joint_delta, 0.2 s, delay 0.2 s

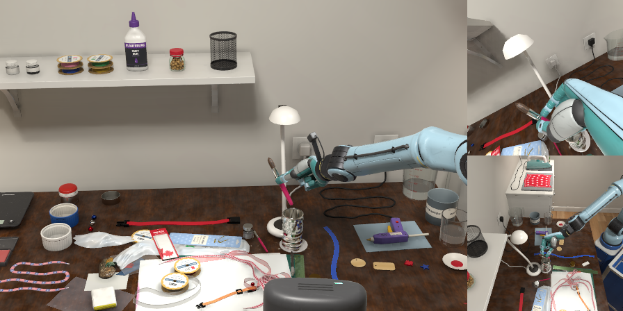R joints -78 -9 33 94 -47 7 129, 384 712 228, -37 76 -54, 93 31 -21, 1, tips 18 43 147, 19 69 149, 8 54 75, -12 51 67, -26 50 61. Camera -921 -327 1130, 65 61 -44, 68 -73 -1

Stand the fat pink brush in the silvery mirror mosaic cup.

R597388711453485202458499t501509498i501491497m500500500r500500500l501499500
